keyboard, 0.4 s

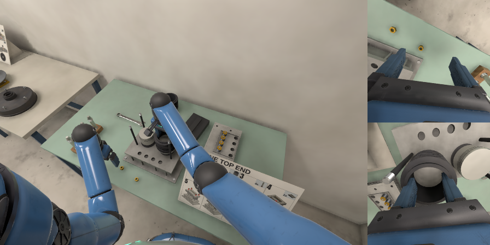R -86 682 453, 0 100 0, -91 0 42, 54. L -354 740 351, 0 100 0, -99 0 17, 94. Base. Camera 881, 0 79 62, 100 0 0

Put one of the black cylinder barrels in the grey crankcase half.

R> a2 f23 w1 z18
